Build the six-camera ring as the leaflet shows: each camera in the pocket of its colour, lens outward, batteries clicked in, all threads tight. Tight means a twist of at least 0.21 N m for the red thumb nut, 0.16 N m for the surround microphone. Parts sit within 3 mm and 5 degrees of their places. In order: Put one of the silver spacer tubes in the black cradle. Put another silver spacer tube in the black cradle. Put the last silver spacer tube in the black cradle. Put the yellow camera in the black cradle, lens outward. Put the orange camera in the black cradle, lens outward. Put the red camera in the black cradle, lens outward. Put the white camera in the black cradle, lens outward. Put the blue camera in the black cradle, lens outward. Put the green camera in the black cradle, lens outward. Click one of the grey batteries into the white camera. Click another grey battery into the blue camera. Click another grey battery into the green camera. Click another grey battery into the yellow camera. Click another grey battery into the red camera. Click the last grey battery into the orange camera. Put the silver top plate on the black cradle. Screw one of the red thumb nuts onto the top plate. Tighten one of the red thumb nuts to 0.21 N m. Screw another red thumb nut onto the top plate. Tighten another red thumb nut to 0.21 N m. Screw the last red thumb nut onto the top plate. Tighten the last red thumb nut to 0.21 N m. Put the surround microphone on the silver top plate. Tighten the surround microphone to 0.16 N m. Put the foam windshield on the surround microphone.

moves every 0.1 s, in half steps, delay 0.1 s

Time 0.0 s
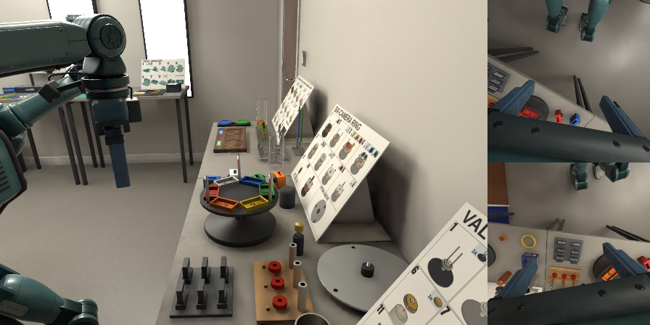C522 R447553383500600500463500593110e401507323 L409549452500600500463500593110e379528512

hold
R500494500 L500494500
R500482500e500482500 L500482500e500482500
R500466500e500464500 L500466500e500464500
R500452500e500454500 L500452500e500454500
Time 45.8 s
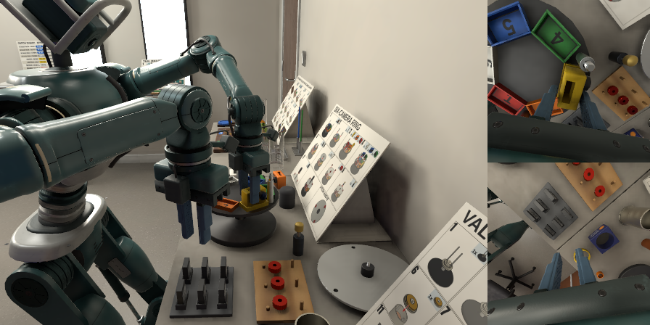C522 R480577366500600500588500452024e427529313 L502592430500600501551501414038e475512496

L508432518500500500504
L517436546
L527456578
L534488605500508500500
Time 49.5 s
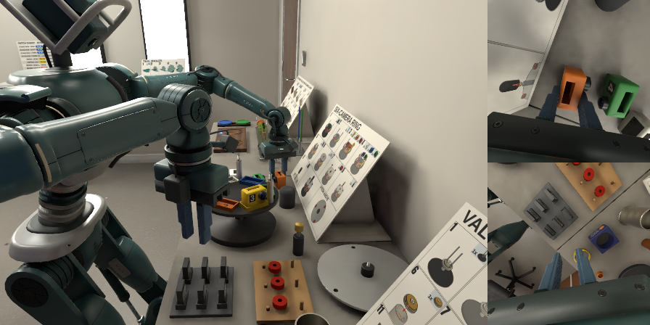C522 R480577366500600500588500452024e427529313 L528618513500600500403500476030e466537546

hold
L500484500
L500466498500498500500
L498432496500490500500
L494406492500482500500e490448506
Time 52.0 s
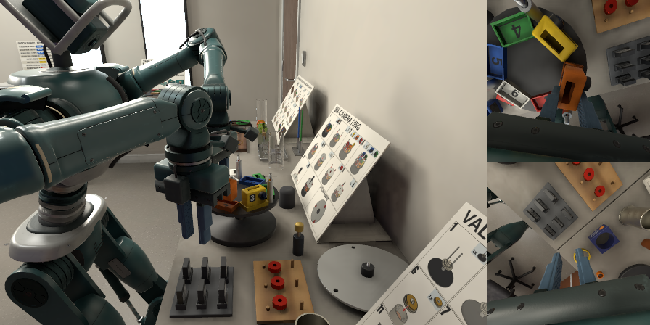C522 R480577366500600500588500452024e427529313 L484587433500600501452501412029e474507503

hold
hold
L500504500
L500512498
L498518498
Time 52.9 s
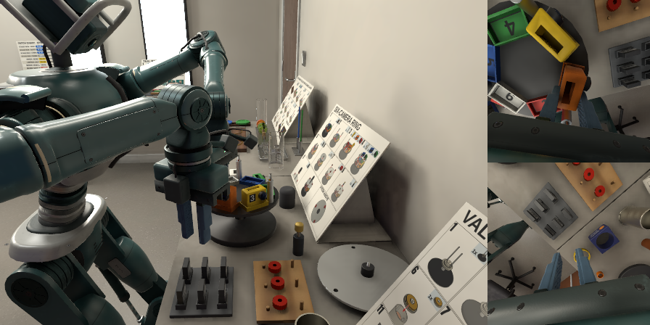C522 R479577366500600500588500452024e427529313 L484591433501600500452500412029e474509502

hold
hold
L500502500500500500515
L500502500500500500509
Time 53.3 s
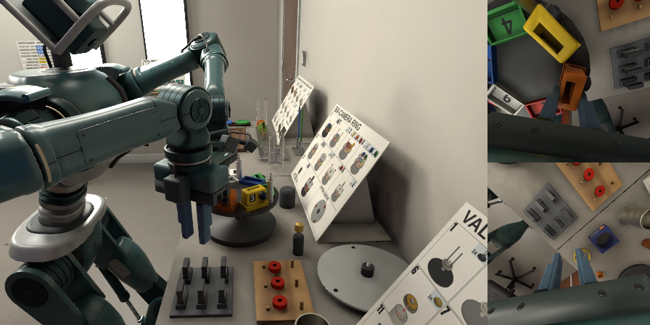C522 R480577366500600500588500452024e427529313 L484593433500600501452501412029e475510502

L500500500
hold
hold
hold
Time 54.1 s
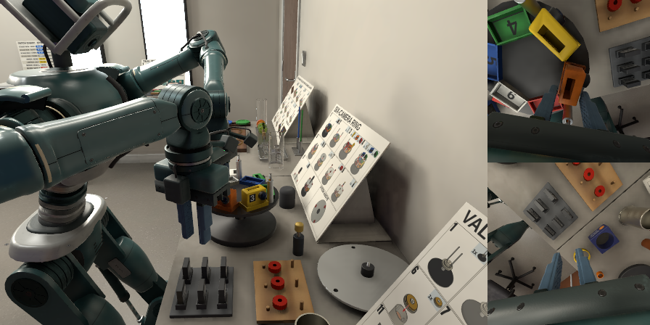C522 R480577366500600500588500452024e427529313 L484589433500600500452501412038e474509503

L497424546
L497444576500506502500
L496472598500536502500
L494492608500568500500e474512608
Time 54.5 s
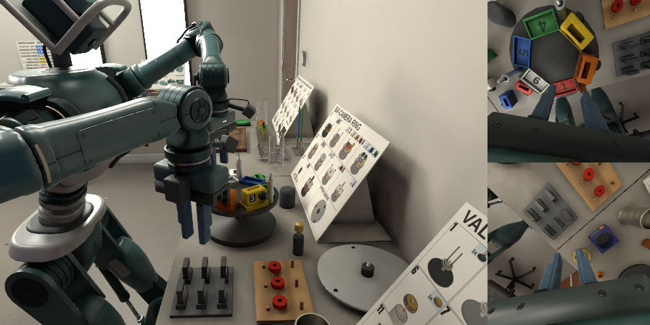C522 R480577366500600500588500452024e427529313 L483575445500600500449500414042e470502514

L494510604500590500500e474526604
L494522596502600500500e477538592
L495536590502606500500e477548584
L497546586502608500500e473550578
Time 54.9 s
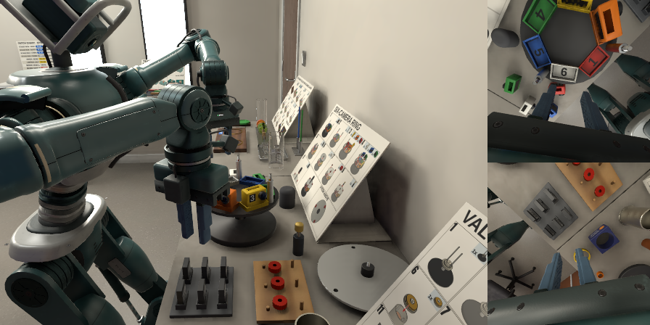C522 R480577366500600500588500452024e427529313 L482578466501600500407501463042e465507535

L499560578500606500500e473554568
L499570568500604500500e475554558
L497576552502598500500
L497576536502590500500
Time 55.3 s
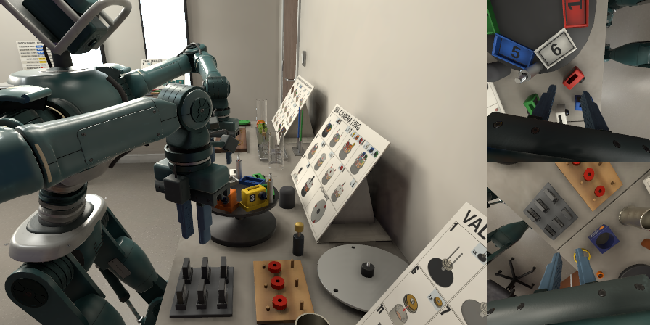C522 R480577366500600500588500452024e427529313 L481591481501600499407501536042e459518550

L498572518500566500500
L498562510500542500500
L498546504500520500500
L500530500
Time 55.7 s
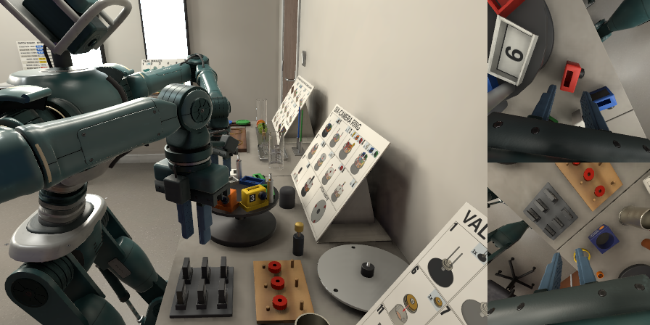C522 R480577366500600500588500452024e427529313 L481605485500600500430500572042e458527554

L502516498
hold
hold
hold
L500510500
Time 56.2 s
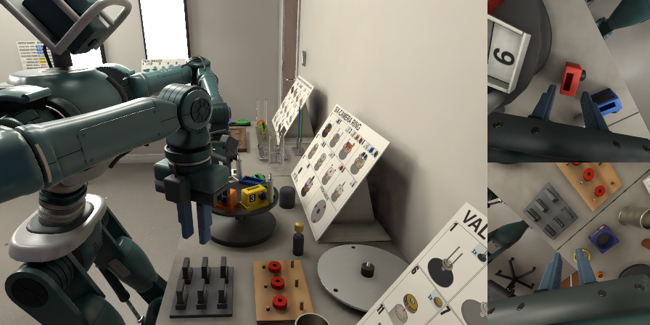C522 R480577366500600500588500452024e427529313 L481608485500600499431501572042e459530553

L500524500
L500540500e508512494
L500546502
L500538502
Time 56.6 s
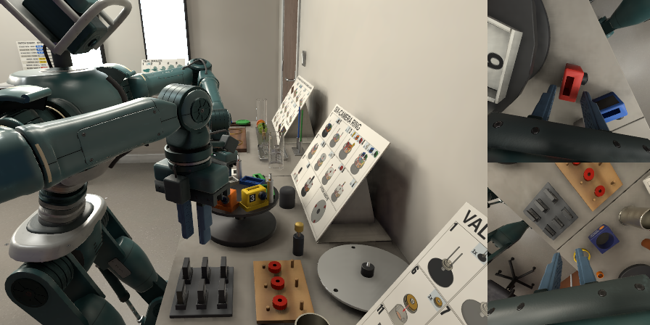C522 R480577366500600500588500452024e427529313 L481614485500600500431500572042e460531553

L498524502
L500510502
L500504500
hold
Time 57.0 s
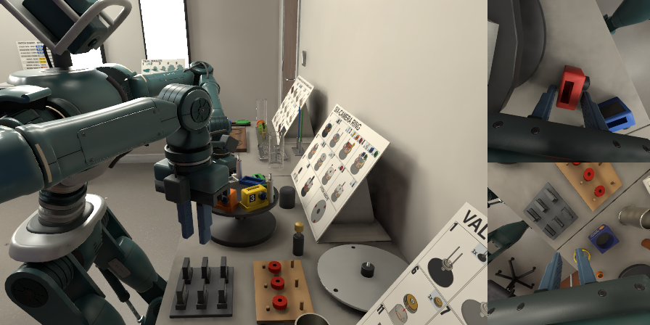C522 R480577366500600500588500452024e427529313 L481618485500600499431501572042e461534552

L500500500500500500477
hold
hold
hold
hold
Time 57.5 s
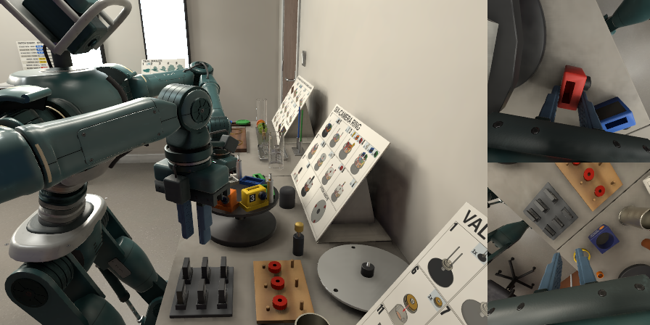C522 R480577366500600500588500452024e427529313 L481618485500600499431500572030e461534552

hold
L500486498
L500466496500498500500
L492438492500484500500
L478416484500468500500
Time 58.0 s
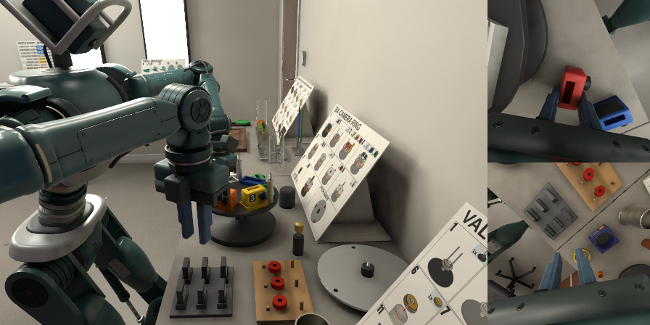C522 R480577366500600500588500452024e427529313 L481615485500600499430501572029e461533552

L457404461500452500500e502448484
L441404439502444500500e519438460
L445412417502442502500e533436437
L464426403500442502500
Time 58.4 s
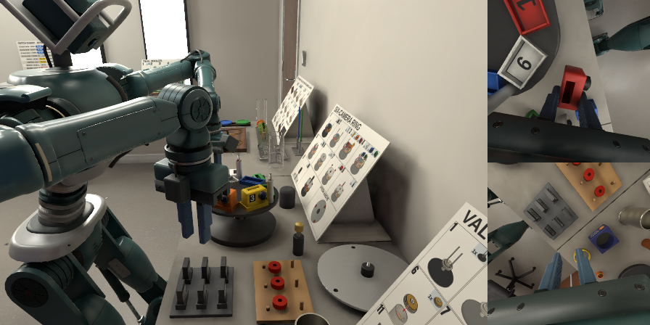C522 R480577366500600500588500452024e427529313 L473596477501600500412501547029e461522549

L498444402500444502500
L530460406498450500500
L545486423498462500500
L543510443498476500500
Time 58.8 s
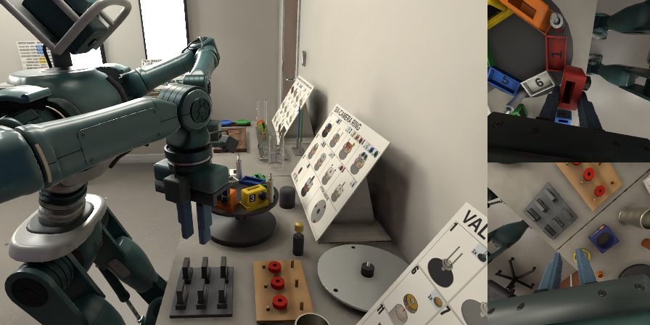C522 R480577366500600500588500452024e427529313 L471584458500600501400500510029e469513531

L526526470500488500500
L510526490
L502516498
L500506500
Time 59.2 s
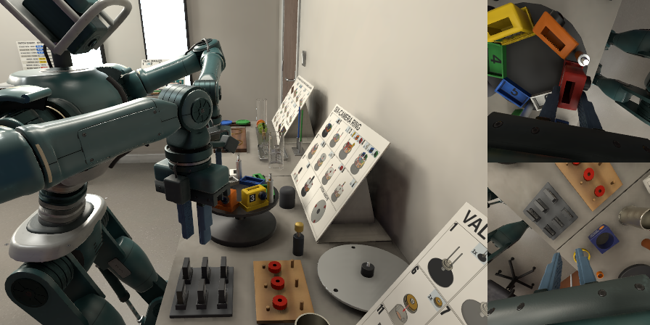C522 R480577366500600500588500452024e427529313 L477587450500600501400500498029e473515523

hold
hold
L500504502
L498510502
L500514500
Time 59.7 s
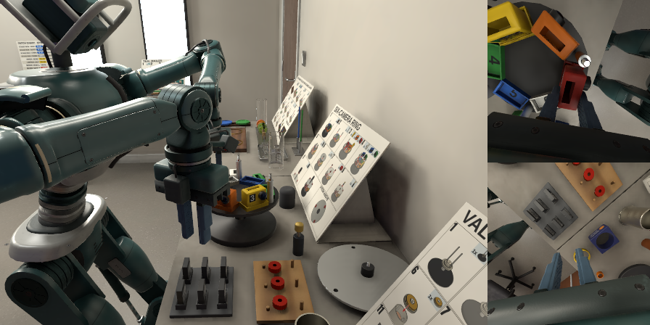C522 R480577366500600500588500452024e427529313 L477588450500600500400500498029e473516523

L500516500
L500516500e502504498
L498514500
L500508500
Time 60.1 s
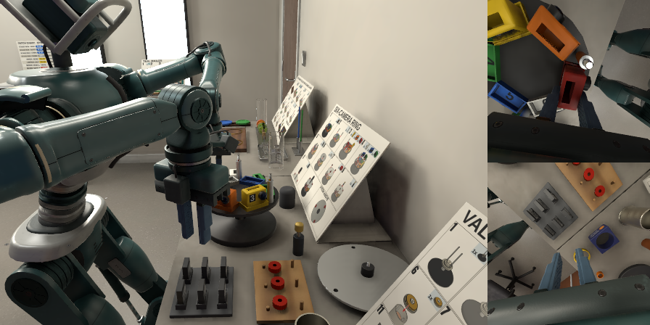C522 R480577366500600500588500452024e427529313 L477592450500600500400500498029e474517523

L500504502
hold
hold
L500500500500500500514
L500500500500500500509
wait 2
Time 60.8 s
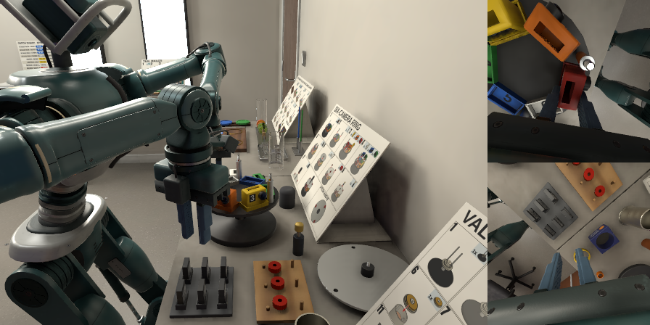C522 R480577366500600500588500452024e427529313 L477593450500600500400500498029e474517523

hold
hold
hold
hold
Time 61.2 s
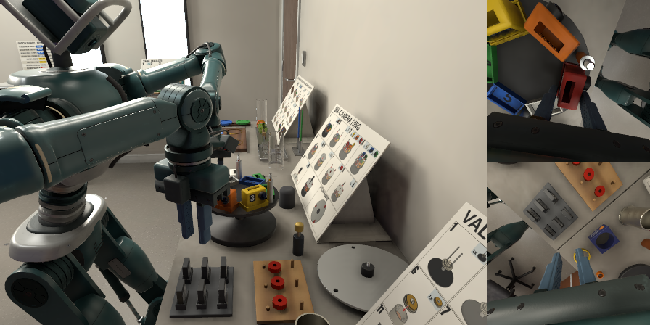C522 R480577366500600500588500452024e427529313 L477593450500600500400500498038e474517523

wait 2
L500488500
L500474502
L500462512
L502460524500500500504
L511476554
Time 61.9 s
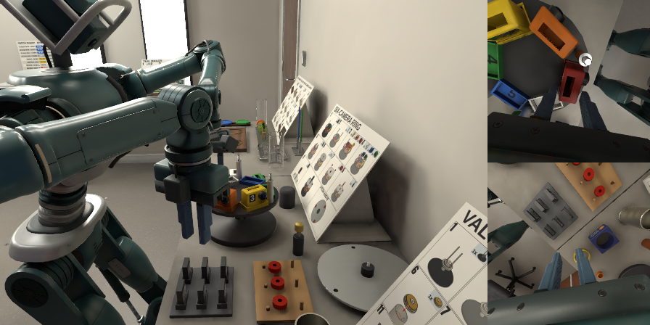C522 R480577366500600500588500452024e427529313 L477588451500600500400500498038e473515524

L519496584500498500500e465500579
L522514610500496500500
L520524620500496500500
L518534622500496500500
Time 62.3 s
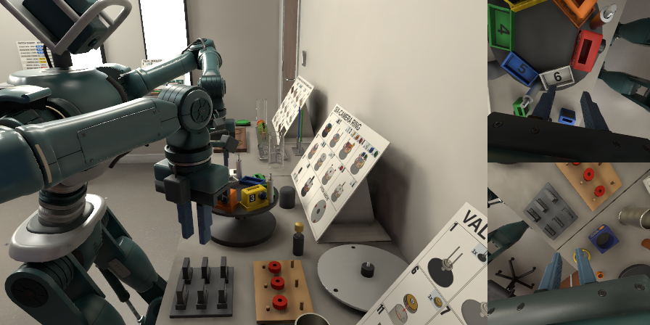C522 R480577366500600500588500452024e427529313 L480586467501600500400501497042e466515540

L520538622500496500500
L522540620502496500500e431532577
L524542618502496500500e433530563
L524540612502496500500e435530555
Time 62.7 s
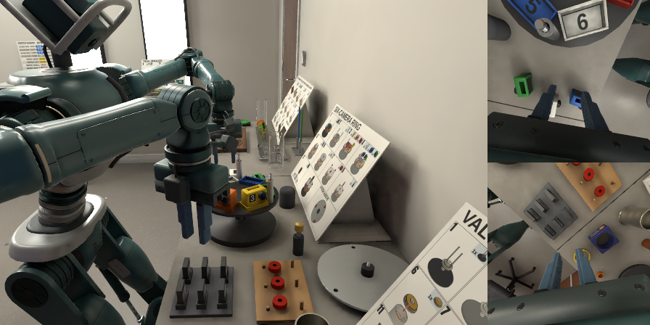C522 R480577366500600500588500452024e427529313 L484594493501600499400500494042e451523559

L520540604e443530543
L513538584
L509536562500498500500
L505532536
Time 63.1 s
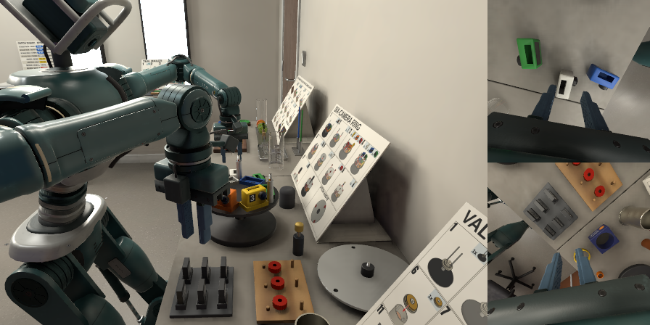C522 R480577366500600500588500452024e427529313 L488602514500600500400500492042e439529569

L504524514
hold
L500504500
hold
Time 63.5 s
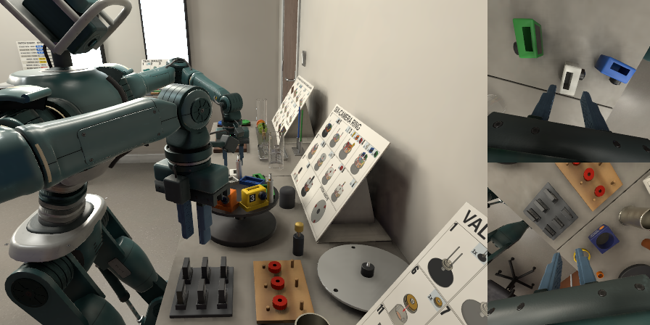C522 R480577366500600500588500452024e427529313 L489607519500600500400500492042e437532570

hold
L500512500
L502526500
L502542500
L502550498
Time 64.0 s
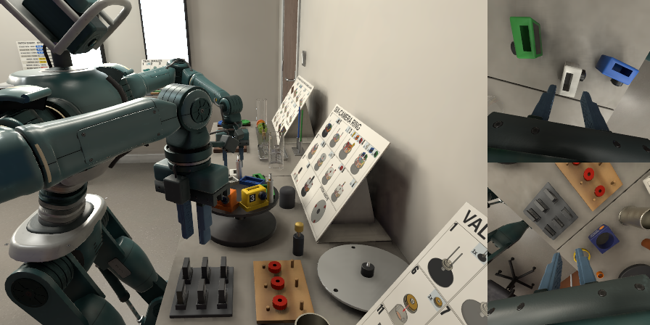C522 R480577366500600500588500452024e427529313 L489610519500600500400500492042e438532570

L500542500
L500526500
L500512500
hold
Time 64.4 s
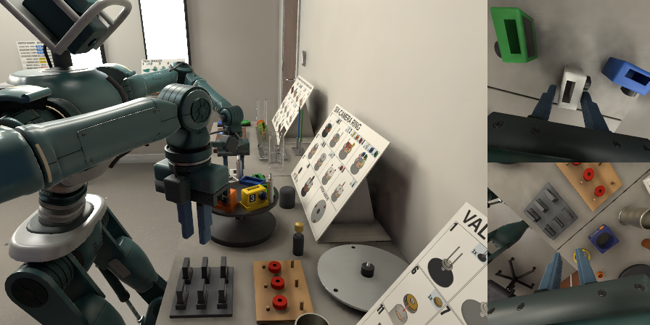C522 R480577366500600500588500452024e427529313 L489618519500600500400500492042e440535569

hold
L500500500500500500477
hold
hold
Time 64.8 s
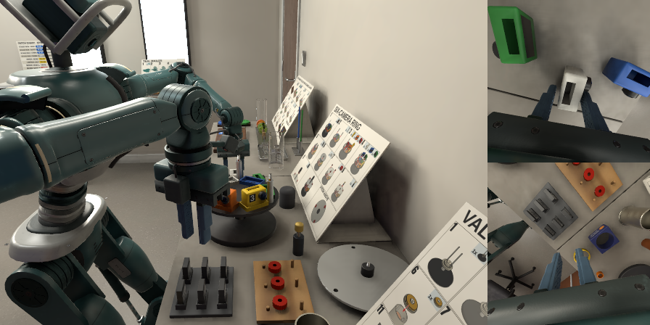C522 R480577366500600500588500452024e427529313 L489619519500600500400500492040e440535569

hold
hold
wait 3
L500486500500502500500
L500470498500506500500
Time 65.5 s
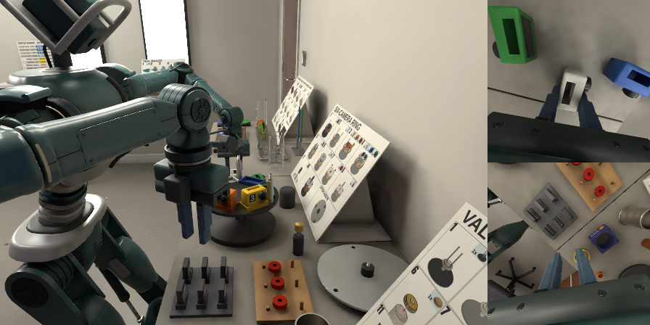C522 R480577366500600500588500452024e427529313 L489619519500600500400500492030e440535569

L492446484500522500500e494476502
L479430466500540500500
L463424439500564500500
L451428419500580500500
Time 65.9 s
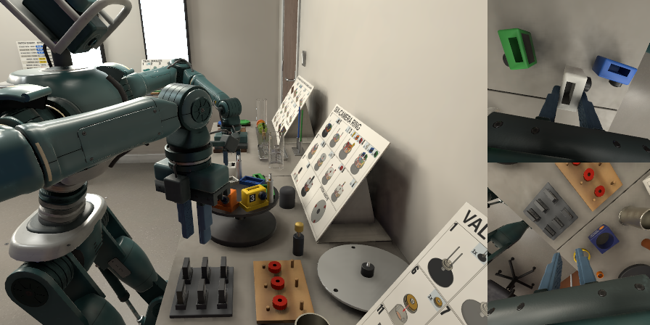C522 R480577366500600500588500452024e427528313 L487609515501600500400501507030e439531569

L452434401500590500500e543462467
L462440391500590502500e563456449
L486448386500584502500e579456427
L512454384500572500500e583462415
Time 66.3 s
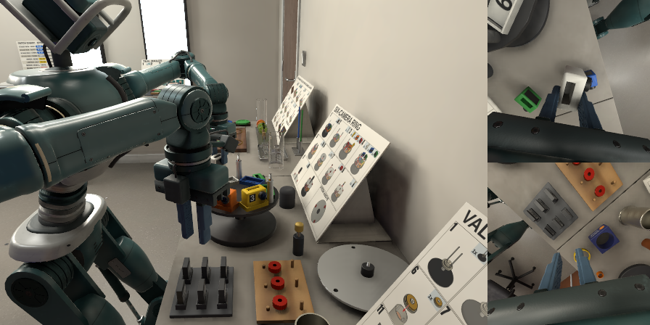C522 R480577366500600500588500452024e427529313 L478595496501600500423500564030e447524563

L532460391498544500500e575468411
L538468401
L539482421
L535494441
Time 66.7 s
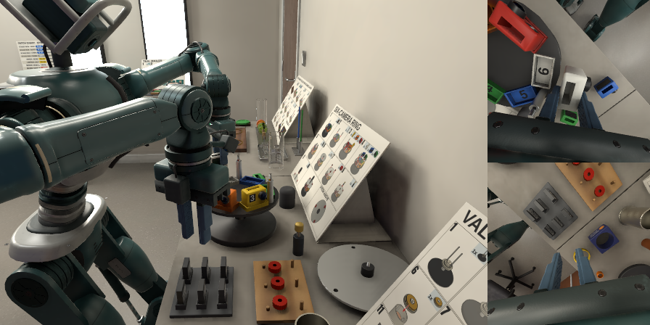C522 R480577366500600500588500452024e427529313 L483586474500600500449500586030e463517545

L525506466
L512514486
L506512496
hold
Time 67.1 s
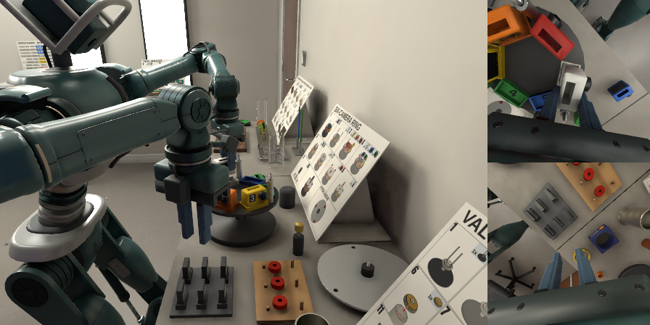C522 R480577366500600500588500452024e427529313 L488587465500600500449500586030e468518537

hold
hold
L500510500
L502520496
L502526496
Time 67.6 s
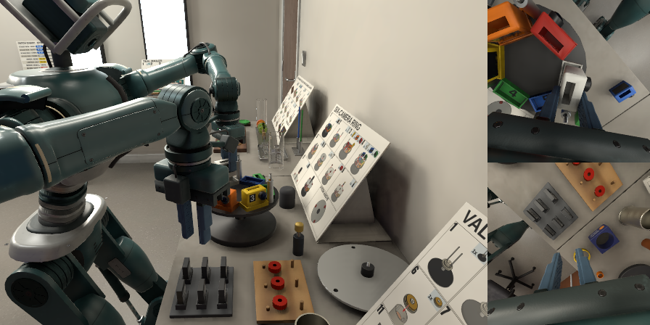C522 R480577366500600500588500452024e427529313 L488588465500600499448501586030e468518536

L502522498
L502518500
L502516500
hold
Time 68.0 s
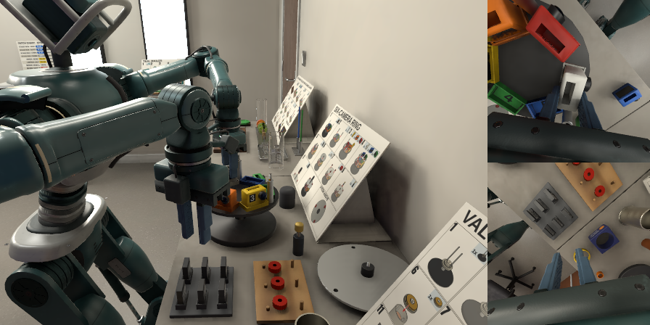C522 R480577366500600500588500452024e427529313 L489593464500600499448501586030e470521536

hold
L500504500500500500515
L500504500500500500509
hold
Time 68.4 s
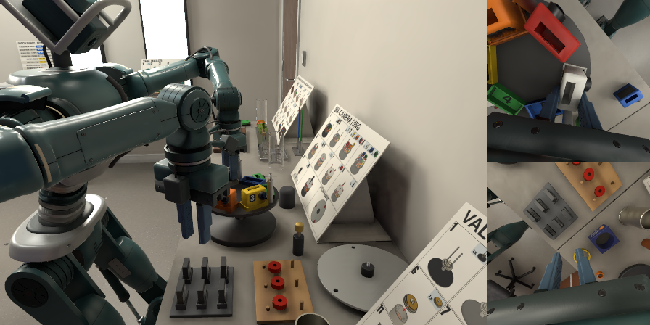C522 R480577366500600500588500452024e427529313 L489594464500600499448500586031e470521535

hold
hold
hold
L502488500
L502474500
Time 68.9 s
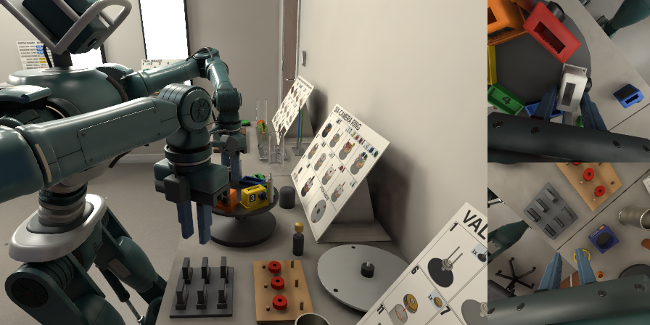C522 R480577366500600500588500452024e427529313 L489594464500600499448501586039e470521535

L494454504500502500500e488472506
L480446510500508500504
L458458525500518500500
L439482541500528500500
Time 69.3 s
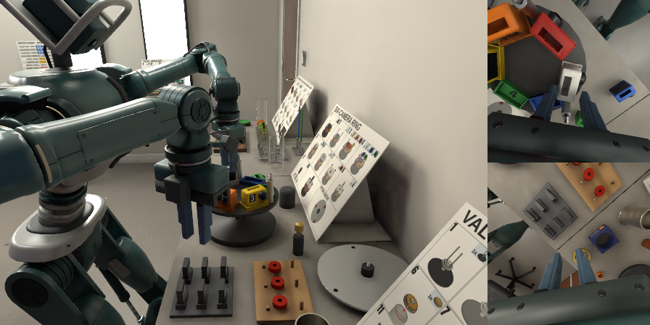C522 R480577366500600500588500452024e427529313 L487586465500600499450501587040e468517537

L427514563500538500500
L427542581502542500500
L446560597502544502500e437540587
L476564600500544502500e429544583
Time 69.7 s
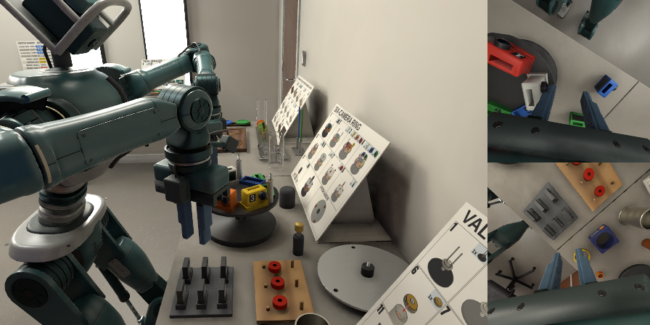C522 R480577366500600500588500452024e427529313 L473588477501600500473501596043e459519550

L500562596500542500500
L515558586502538500500
L519550568502528500500
L515544548502516500500
